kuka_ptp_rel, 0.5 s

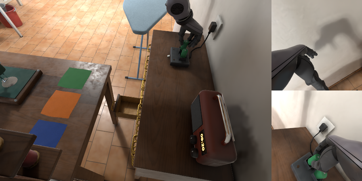R joints 4 -3 82 16 -53 -31, 490 -206 992, 0 0 -100, 91 42 0, 18, tips 15 30 124, 22 62 126, 5 64 126, -12 56 122, -30 58 109. L joints 2 27 112 23 -75 10, 487 386 1192, 0 0 -100, -100 0 0, 96, tips 15 12 123, 26 -105 124, 5 -106 125, -16 -106 122, -40 -102 103. Torso joints 775. Base. Camera 333 -812 1406, -7 57 -82, 99 15 2

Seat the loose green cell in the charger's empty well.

R: PTP_REL {A1 0.06, A2 -0.03, A3 0.94, A4 -0.23, A5 -0.93, A6 0.34}
R: GRIP(3.4)
R: SET_thumb({thumb_x -0.3, thumb_y 3.4, thumb_z -1.1})
R: SET_index({index_x -1.0, index_y -1.3, index_z -1.1})
R: SET_middle({middle_x 0.0, middle_y -1.5, middle_z -0.7})
L: PTP_REL {A1 0.11, A2 -0.04, A3 -0.06, A4 -0.01, A5 -0.03, A6 -0.04}
